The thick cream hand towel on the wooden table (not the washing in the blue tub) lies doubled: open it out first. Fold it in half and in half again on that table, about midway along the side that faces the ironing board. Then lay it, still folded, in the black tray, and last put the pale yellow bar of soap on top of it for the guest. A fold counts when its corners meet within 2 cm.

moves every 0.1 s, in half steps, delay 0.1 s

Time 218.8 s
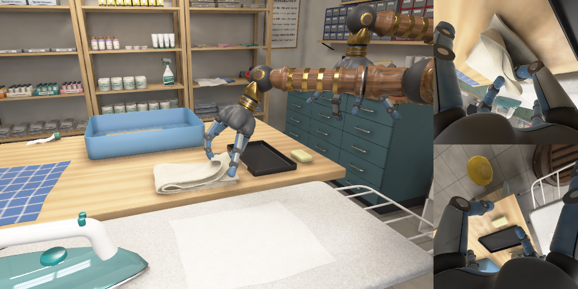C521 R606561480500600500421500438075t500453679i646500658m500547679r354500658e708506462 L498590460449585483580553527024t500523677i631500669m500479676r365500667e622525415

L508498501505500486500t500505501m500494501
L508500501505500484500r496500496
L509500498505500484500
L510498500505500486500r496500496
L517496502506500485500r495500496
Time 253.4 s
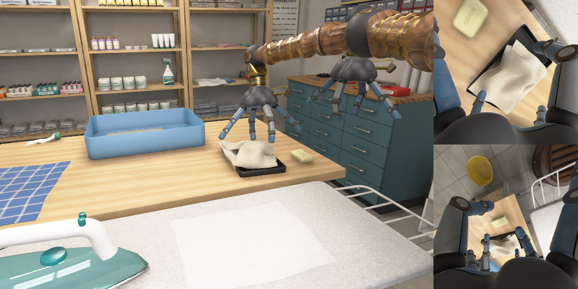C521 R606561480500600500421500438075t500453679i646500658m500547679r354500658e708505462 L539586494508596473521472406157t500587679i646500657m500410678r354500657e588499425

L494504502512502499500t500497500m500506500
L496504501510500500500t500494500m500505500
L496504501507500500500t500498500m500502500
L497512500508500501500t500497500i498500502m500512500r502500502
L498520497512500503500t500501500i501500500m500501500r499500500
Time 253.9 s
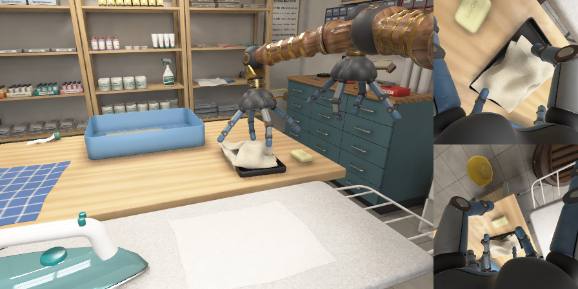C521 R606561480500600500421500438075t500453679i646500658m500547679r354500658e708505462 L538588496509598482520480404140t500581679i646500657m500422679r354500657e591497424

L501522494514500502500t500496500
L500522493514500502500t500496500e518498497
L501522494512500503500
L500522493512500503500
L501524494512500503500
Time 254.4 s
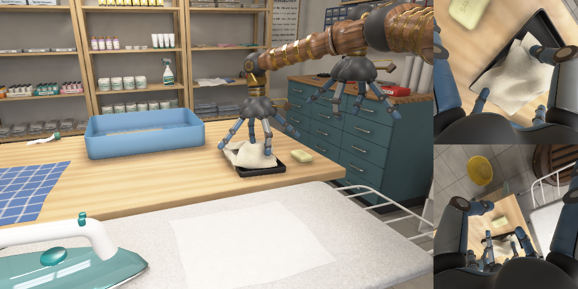C521 R606561480500600500421500438075t500453679i646500658m500547679r354500658e708505462 L538594496507600494520492402134t500578679i647500657m500424679r355500659e599496423

L499522496511500504500t500503500m500496500
L500514493507500502500m500494500
L503508490t500502500
L500506490t500506500m500490501
L500506490t500504500m500494501
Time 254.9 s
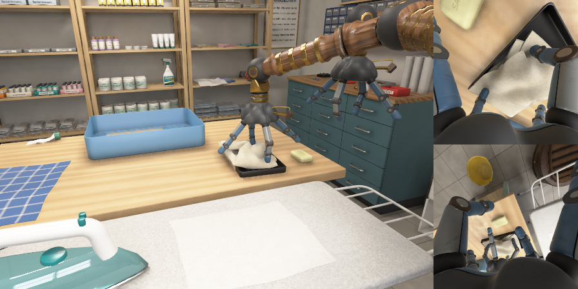C521 R606561479500600500421500438075t500453679i646500658m500547679r354500658e708506462 L538598495505600503520502402137t500578679i647500657m500421678r355500659e605495422

L503506490t500511500m500488501
L503504490t500507500m500493500
L502506489t500513500m500487500
L500506490t500507499m500491499
L501504492t500506500m500487499
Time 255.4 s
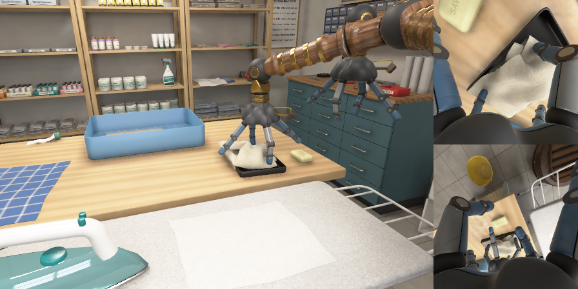C521 R606561480500600500421500438075t500453679i646500658m500547679r354500658e708506462 L538598493504600503520502402153t500587679i647500657m500414679r355500659e607495421

L501504492496498498500t500498500m500493499e485504504
L501502492t500503500m500488499
L501502492t500504500m500490499
L500502493m500492500
L499502496
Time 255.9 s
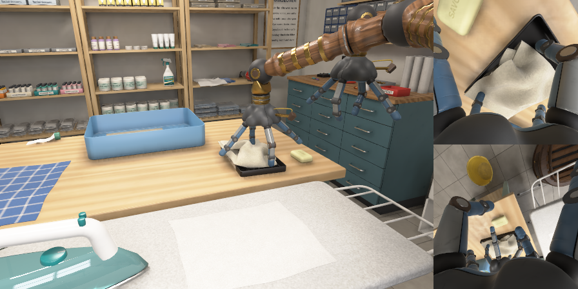C521 R606561480500600500421500438075t500453679i646500658m500547679r354500658e708506462 L539598492505600503521502402174t500593679i647500657m500400678r355500659e608493421

Lm500500501
Lm500502501
L498500497m500503501
L498484497m500504501
L498466497m500506501
L499456496m499506501
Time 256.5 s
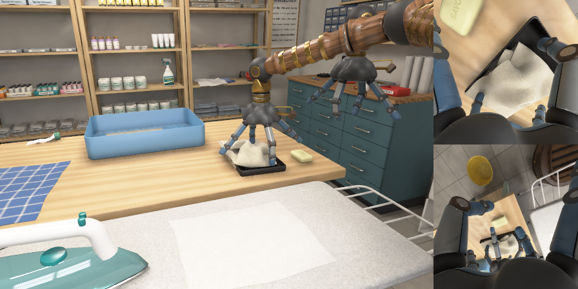C521 R606561480500600500421500438075t500453679i646500658m500547679r354500658e708506462 L539596491505600503521502402177t500596679i647500657m500399679r355500659e608492421

L500452497m500504500
L500450497e490480500
L496454498t500499500m500502500e487480500
L487468500498500501500t500494500m500507500e479496506
L477484503496500501500t500489500m500512500e469508509
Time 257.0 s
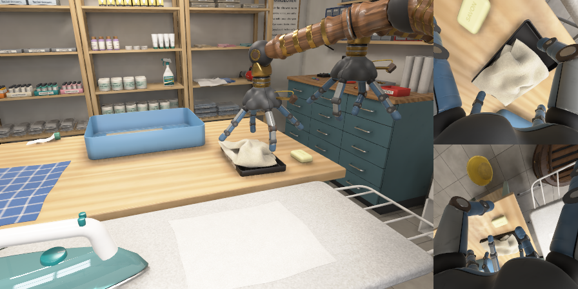C521 R606561480500600500421500438075t500453679i646500658m500547679r354500658e708505462 L538583492505600502521501402171t500595679i647500657m500405679r355500659e608486419

L471490502496500501500t500490500m500512500
L470488503496498501500t500492500m500512500
L472488503t500495500m500512500
L471486502498498501500t500496500m500512500
L473486501498498501500t500494500m500512500
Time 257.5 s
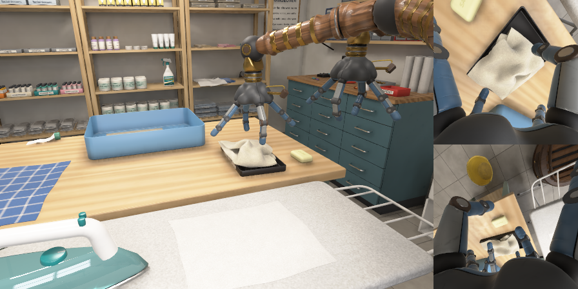C521 R606561480500600500421500438075t500453679i646500658m500547679r354500658e708506462 L531580493504600498522497403140t500582679i647500657m500423679r355500659e602487421

L471488502496500501500t500492500m500505500
L471490502496500501500t500491500m500505500
L472488503t500492500m500504500
L471488502498498501500t500491500
L471488502497498502500t500496500i498500501m500509499r500500499
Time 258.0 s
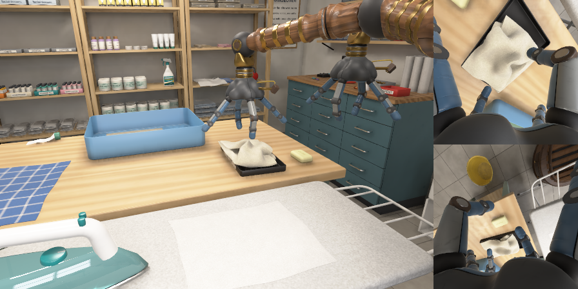C521 R606561480500600500421500438075t500453679i646500658m500547679r354500658e708506462 L523577494503600495523494403118t500571679i647500657m500433679r355500659e594488423

L476488501t500499500i499500500m500501500r499500499e459506506
L480490500498500501500t500497500m500503500
L486492498t500498500m500497500r495500496
Lm500498500
Li500500501r497500497
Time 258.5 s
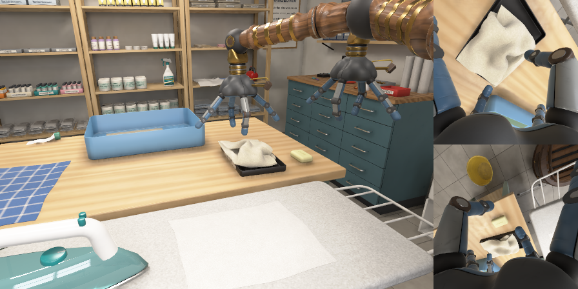C521 R606561480500600500421500438075t500453679i646500658m500547679r354500658e708506462 L518575495502600492524492403110t500566679i645500657m500436679r355500659e588489424

hold
L500502497499500498500i500500501
L504516499493500498500
L510532503486500495500
L511542504484500495500i501500499
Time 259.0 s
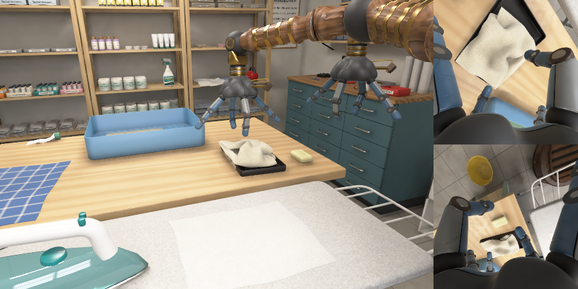C521 R606561479500600500421500438075t500453679i646500658m500547679r354500658e708506462 L519578495503599489524488404111t500566679i645500659m500435679r354500657e586491424

L511542502484500495500
L509534498488500497500
L506528498490500497500
L503526498493500498500
L500526497496500498500
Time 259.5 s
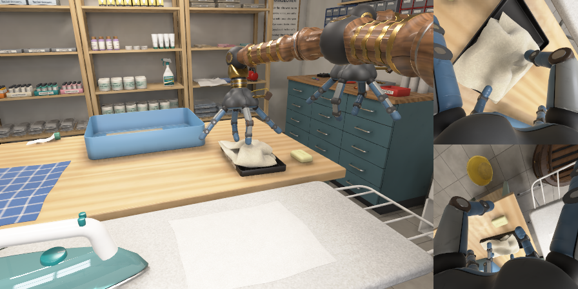C521 R606561480500600500421500438075t500453679i646500658m500547679r354500658e708506462 L522588496505597475523474406111t500566679i645500659m500435679r354500657e574503425

L502526499496500498500
L500522497498500497500t500502500m500497500
L502518493504500499500
L503512488514500502500t500502500m500496500
Re494502502 L506510485518500504500t500503500m500493501e560474502
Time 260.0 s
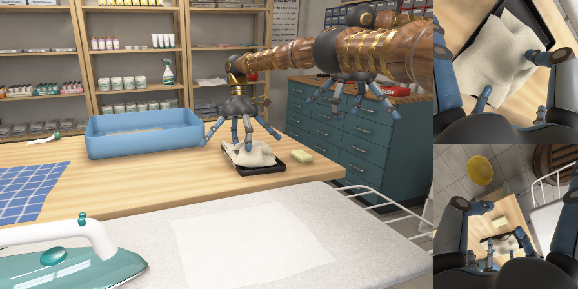C521 R606561480500600500421500438075t500453679i646500658m500547679r354500658e708506462 L522594496506597475523475406112t500567679i645500659m500436678r354500657e570508425

L505512486516500505500t500502500
L503510488514500505500t500505500m501490501
L502512486514500505500t500502500m501492501
L502510486512500503500t500507500m501487501
L503510488510500503500t500503500m501490501
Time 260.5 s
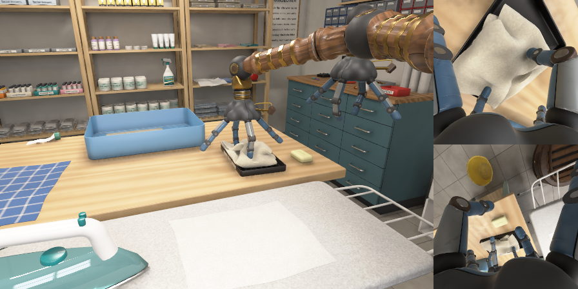C521 R606561480500600500421500438075t500453679i646500658m500547679r354500658e708505462 L523596494502600492524491403122t500571679i645500659m500430678r354500657e589500425

L502508489507500502500t500509500m501485500
L502508489505500504500t500505500m501488500
L500508490504500502500t500510500m501483500
L501506492t500506500m501487500
L501504492t500511499m500483499
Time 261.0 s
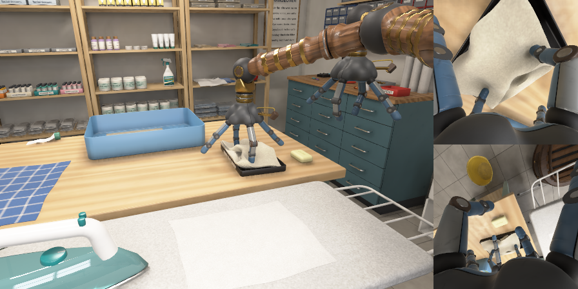C521 R606561480500600500421500438075t500453679i646500658m500547679r354500658e708505462 L523597492500600499524499403141t500580679i645500659m500420679r354500657e596497424

L501504492t500508500m500488499
L500504490t500511500m500485499
L500502490m500491499
L502502489t500508499m500490499
L503502490t500501500m500493499
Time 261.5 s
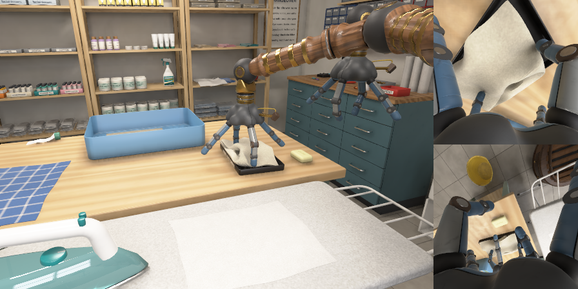C521 R606561480500600500421500438075t500453679i646500658m500547679r354500658e708505462 L524598490500600499524499403170t500593679i645500659m501404678r354500657e598497423

L501502492m500494500
L501502492m500497500e493504500
Lm500500501e488500501
Lm499502501
Lm499504501
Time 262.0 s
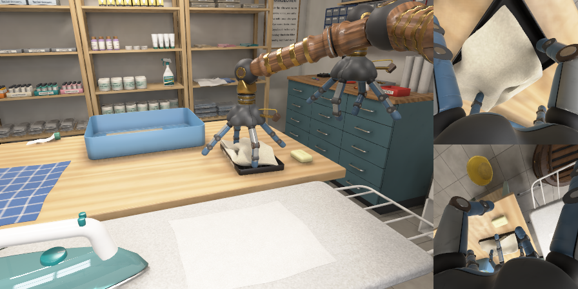C521 R606561480500600500421500438075t500453679i646500658m500547679r354500658e708505462 L524598489500600499524500403176t500594679i645500659m500398678r354500657e599495423

Lm499506501
Lm499507501
Lm500508501
Lm500508501
Lm500508502
Lm500508502
Lt500499501i501500499m500509502r501500501
L499486496t500494501i498500501m500515502r506500505
L501466494t500489501i494500505m500521502r507500506
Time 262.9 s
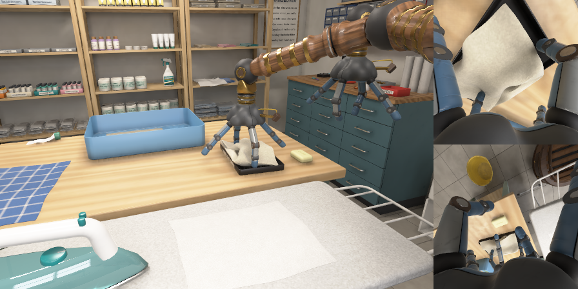C521 R606561480500600500421500438075t500453679i646500658m500547679r354500658e708505462 L524598489500600500524500403170t500593679i645500659m500404678r354500657e599495423

L501454494i491500507r508500506
L498446497500500500500t500503499i498500502m500493499r500499500
L496446495t500509499i511500490m500485499r494500495
L496448495i514500488e489478498
L488456491i511500490e483482500
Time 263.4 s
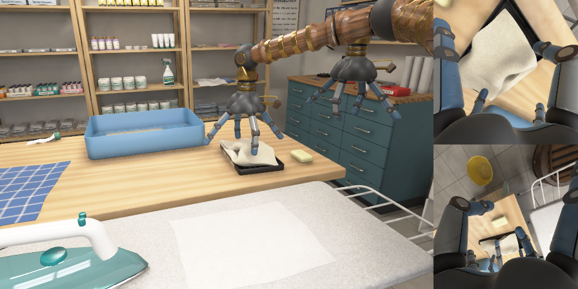C521 R606561480500600500421500438075t500453679i646500658m500547679r354500658e708505462 L524586488500600499524499403157t500589679i635500667m500413680r359500661e601489422

L479460486i508500493e478484501
L461466475i505500496e470484503
L443470465i505500496
L431472459i501500499
L426474456
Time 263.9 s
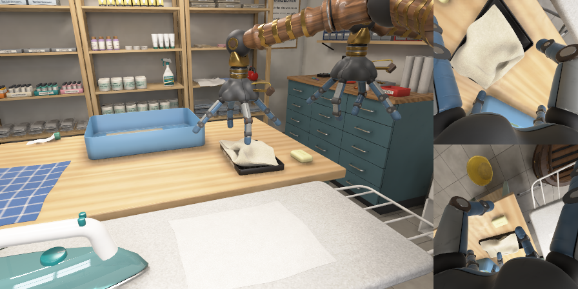C521 R606561480500600500421500438075t500453679i646500658m500547679r354500658e708505462 L516575484500600499524499403167t500593679i646500658m500407679r354500658e597482421

L425474454e447488503
L427476453e444488502
L432476456i502500498e447494503
L438478462e451498502
L449482469e458500501
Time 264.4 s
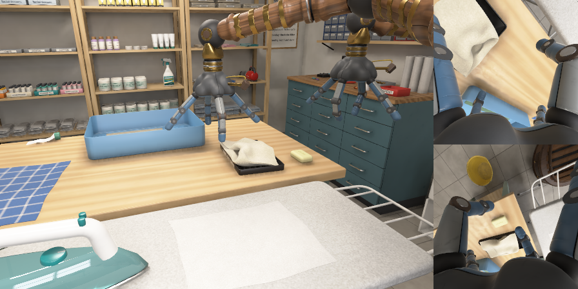C521 R606561480500600500421500438075t500453679i646500658m500547679r354500658e708505462 L496569472501600499524499403167t500593679i644500659m500407679r354500658e585478421

L461486475
L478490484i503500497
hold
hold
hold
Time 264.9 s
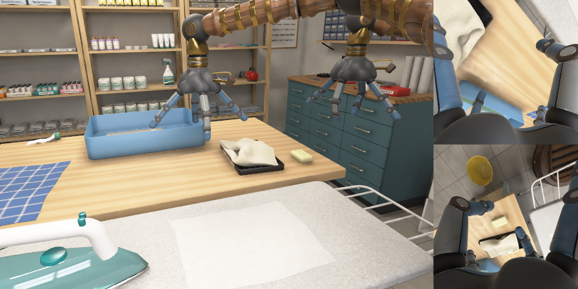C521 R606561480500600500421500438075t500453679i646500658m500547679r354500658e708505462 L486566467501600499524499403167t500593679i644500660m500407679r354500658e579476421

hold
L519502508497500500500
L539504521494500499500
L555506533493502498500e515518504
L566506540492502499500e518520504
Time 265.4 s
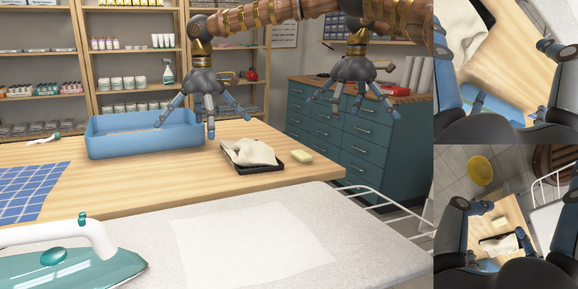C521 R606561479500600500421500438075t500453679i646500658m500547679r354500658e708505462 L491566469501600497524497403167t500593679i644500660m500407679r354500658e581478422

L572506546492500499500e518528507
L573508547490500497500e510532507
L575510546490500497500e506532508
L575510546492500496500e500530507
L576508548492500496500e493532508
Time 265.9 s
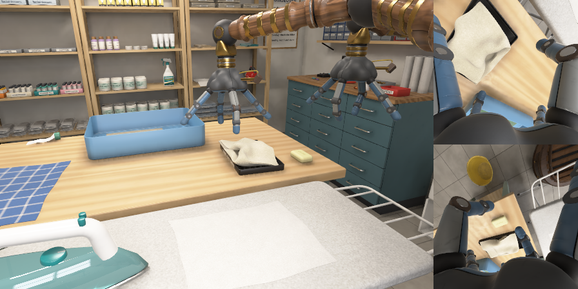C521 R606561480500600500421500438075t500453679i646500658m500547679r354500658e708505462 L510569482502599488524487404167t500593679i644500660m500407679r354500658e588483423

L573508547492500496500e486534508
L569512541492500496500e479534509
L559516535492500496500
L547526529489500496500
L538536524489500496500
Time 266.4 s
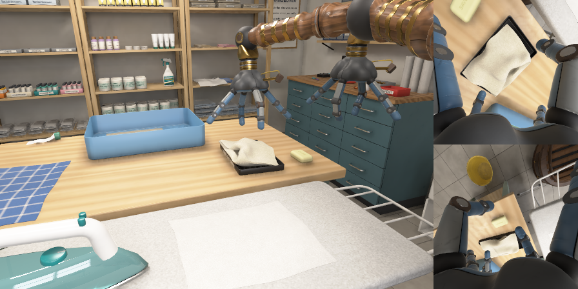C521 R606561480500600500421500438075t500453679i646500658m500547679r354500658e708505462 L530572495504598478524478405167t500593679i644500660m500407679r354500658e587491424

L530542517491500494500
L525538513491500494500
L515530506
L506524498500500497500
L504522495500500497500
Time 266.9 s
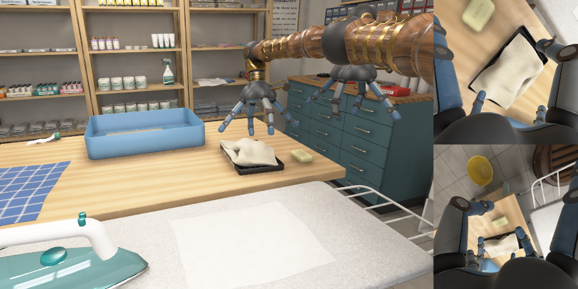C521 R606561480500600500421500438075t500453679i646500658m500547679r354500658e708505462 L539582500507595469523468408167t500593679i644500660m500407679r354500658e575504425

L502522496
L499524496
L498522491
L501512484
L505502476
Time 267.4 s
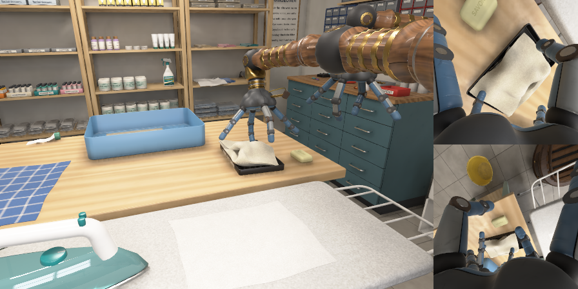C521 R606561480500600500421500438075t500453679i646500658m500547679r354500658e708505462 L539589500508595468523467408167t500593679i644500660m500407679r354500658e573508425

L507500472m500501500e526490501
L507500472m500502500
L505498474m500503500
L503500475
L503500475m500503500
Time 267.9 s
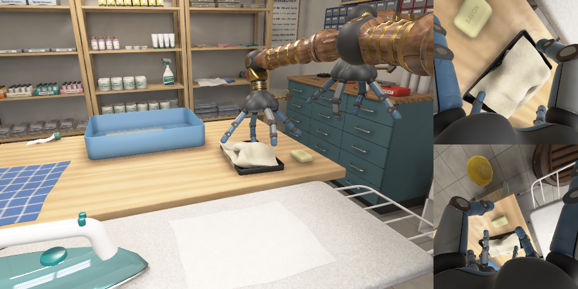C521 R606561479500600500421500438075t500453679i646500658m500547679r354500658e708505462 L541589495508595470523469408168t500593679i644500660m500405678r354500658e585503425

L503500475m500503501
L502498483
hold
L499500496
hold
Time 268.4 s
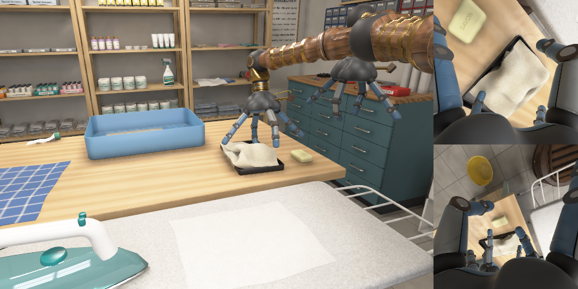C521 R606561480500600500421500438075t500453679i646500658m500547679r354500658e708505462 L542589491508595470523469408167t500593679i644500660m500407679r354500658e591502425

Lm499502501
hold
L499504496
L499510496
L499512496
L499512496m500502500
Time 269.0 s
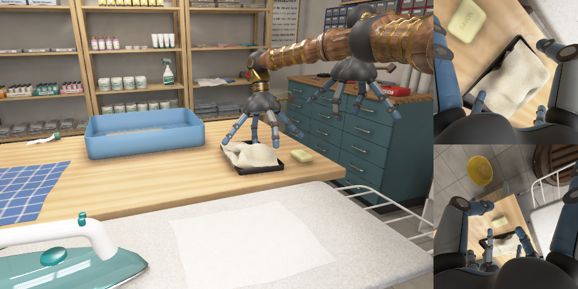C521 R606561480500600500421500438075t500453679i646500658m500547679r354500658e708505462 L542590491507595469523469408166t500593679i644500660m500407679r354500658e591502425

Lm500501500
hold
hold
L501492494m500499500
L502478496e470496503
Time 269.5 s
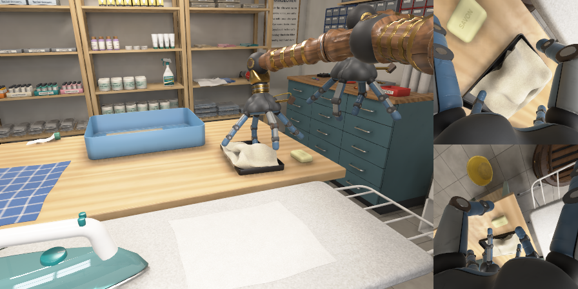C521 R606561480500600500421500438075t500453679i646500658m500547679r354500658e708505462 L541591491507595471523470407165t500593679i644500660m500409679r354500658e591502425

L503472500m500498500
L502470506
L505482514
L509496518
L506508515
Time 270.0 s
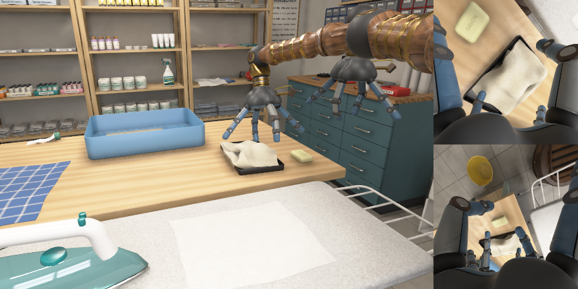C521 R606561480500600500421500438075t500453679i646500658m500547679r354500658e708506462 L542585493507595469523468408167t500593679i644500660m500407679r354500658e588500425

L502514506
L500516497
L501518494
L501518494
L499518496
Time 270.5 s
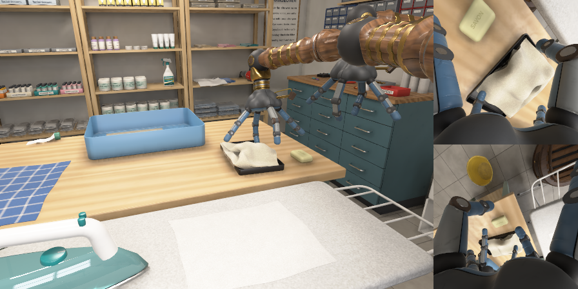C521 R606561480500600500421500438075t500453679i646500658m500547679r354500658e708506462 L543589496508595468523468408167t500593679i644500660m500407679r354500658e585504425

L500512497
hold
hold
L499502496m501498500
L499500496
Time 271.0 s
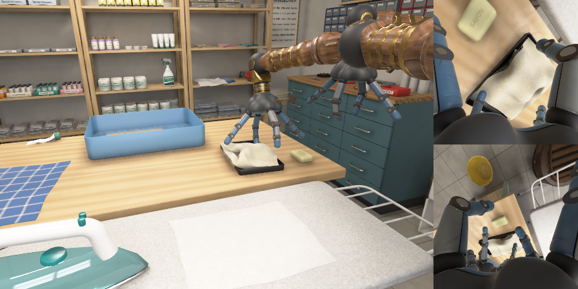C521 R606561480500600500421500438075t500453679i646500658m500547679r354500658e708506462 L544591496507595470523469408165t500593679i644500660m499408679r354500658e585505425

L499486496m502497500
L499470496
L500460493
L498460494t500497500i502500498m500503500e479484499
L496474501503500500500t500491500m499509500
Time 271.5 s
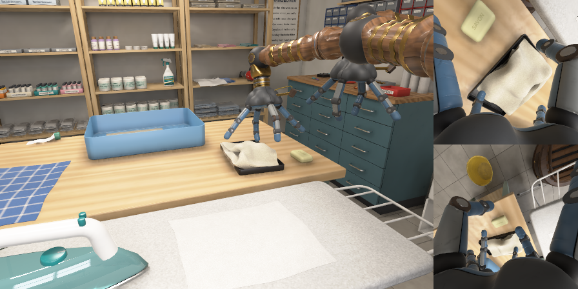C521 R606561480500600500421500438075t500453679i646500658m500547679r354500658e708506462 L544585496508595469523468408168t500593679i644500660m501406679r354500658e586503425

L489490506504500502500t500488500m499512500
L488500507504500502500i503500497m499512500
L488500507506500501500t500495500m500512500
L489500506506500501500t500497500m500512500
L489498506507500502500t500496500m500512500
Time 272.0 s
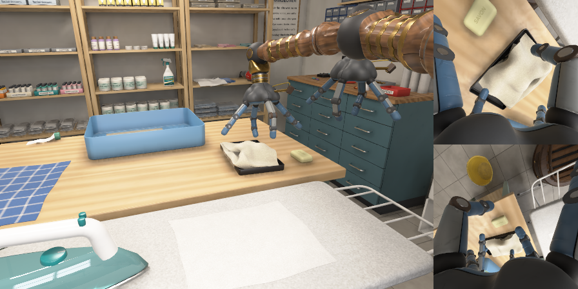C521 R606561480500600500421500438075t500453679i646500658m500547679r354500658e708505462 L541583499507596473523472407139t500581679i642500661m500422679r354500658e584500425

L488498507507500502500t500493500m500512500
L489498506506500501500t500492500m500512500
L488500507506500501500t500492500m500512500
L488500507508500501500t500490500m500512500
L488500507508500501500t500489500m500512500
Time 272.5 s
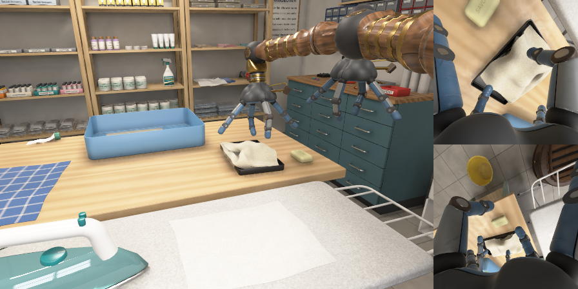C521 R606561480500600500421500438075t500453679i646500658m500547679r354500658e708505462 L538583502505597478523477405112t500571679i642500661m500439679r354500658e583500425

L489498506507500502500t500488500m500512500
L488498507507500502500t500488500m500512500
L488498507506500501500t500488500m500512500
L488498507506500501500t500488500m500512500
L489500506507500502500t500488500m500512500
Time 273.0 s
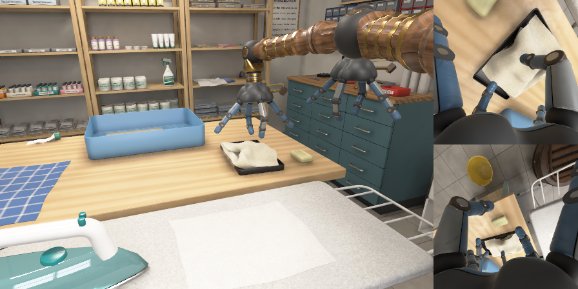C521 R606561480500600500421500438075t500453679i646500658m500547679r354500658e708505462 L535583505504599484524483404076t500552679i642500661m500457679r354500658e582500425

L490500507507500502500t500488500m500505500
L490498507507500502500t500488500m500505500
L488498507507500502500t500498499m500505498
L489498506506500501500t500492496i501500499m500516494r505500504
L489498506506500501500t500496500i504500496m500501500r499500500
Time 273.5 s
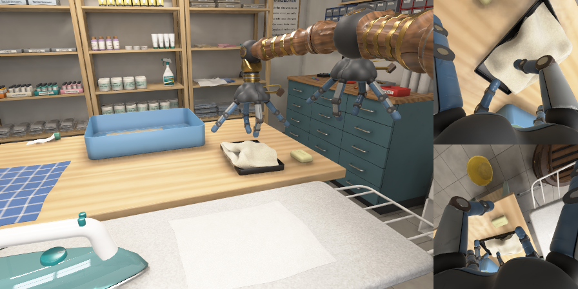C521 R606561480500600500421500438075t500453679i646500658m500547679r354500658e708505462 L532584509502599489524489404051t500538678i642500661m500467678r354500658e582500425

L488500507507500502500t500493499i503500497m500505498r501500501
L489500508507500502500t500490497i499500500m500511495r506500505
L492498506506500501500t500500501i505500496m500495502r498500499
L494498502t500503502i505500496
L498498497503500500500i509500492
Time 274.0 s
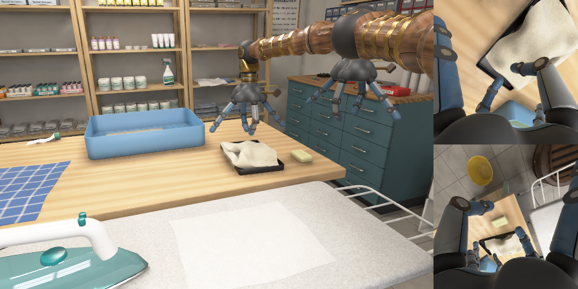C521 R606561480500600500421500438075t500453679i646500658m500547679r354500658e708505462 L529584512501600494524494403034t500529677i640500663m500476676r357500660e581500425

Li505500496
L499498496
L498500497
L494512502e463514501
L490522507e450524500
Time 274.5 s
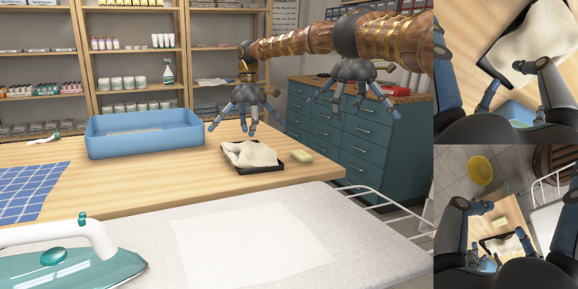C521 R606561480500600500421500438075t500453679i646500658m500547679r354500658e708505462 L529584512501600495524495403046t500533679i645500659m500467679r354500658e581500425

L489524506i502500498
L494524502
L497520500
L500520497
L501520494
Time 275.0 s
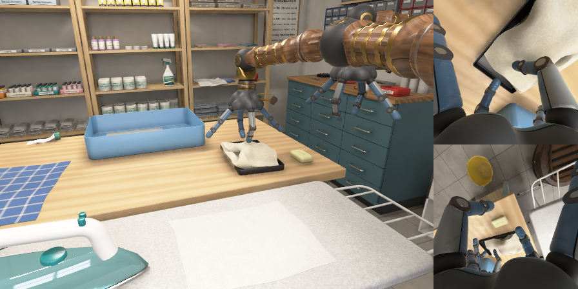C521 R606561480500600500421500438075t500453679i646500658m500547679r354500658e708505462 L527591514501600494524494403046t500533679i644500659m500467679r354500658e575504425

L501520494
L501520494
L499518496t500498500i502500498m500502500
L500510493t500497499i501500499m500504498r501500501
L501502492500500500500t500498500i502500498m500502500r500500499
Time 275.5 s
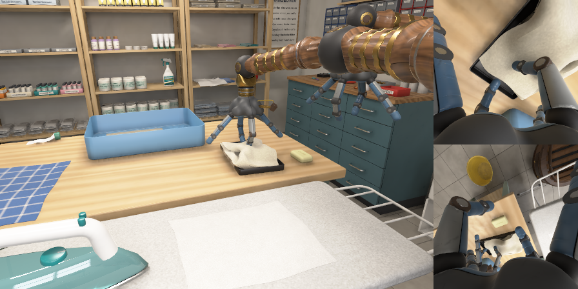C521 R606561480500600500421500438075t500453679i646500658m500547679r354500658e708505462 L527597514501600495524494403045t500532679i644500660m500468679r354500658e574508425

L501498492t500499500m500503499r501500500
L500500490499500498500t500492496i500500499m500513494r504500503
L501498492t500484492i496500503m500525487r506500505
L500498490t500481490i493500506m500528484r507500506
L503498490498500501500i494500505m500519489r508500506
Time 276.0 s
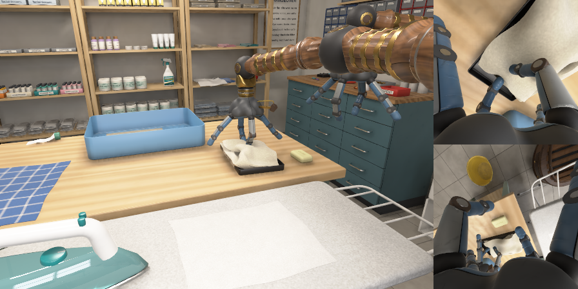C521 R606561480500600500421500438075t500453679i646500658m500547679r354500658e708505462 L527597513502600494524493403015t500520673i638500665m500485671r359500661e574508425

L503498490t500493497i495500503m500510495r508500506
L502498489499500498500t500494498i495500503m500508497r508500505
L500498490499500498500t500493497i497500502m500509496r508500505
L500498490497500500500t500488495m500512495r508500505
Lt500486495i503500498m500513495r508500505
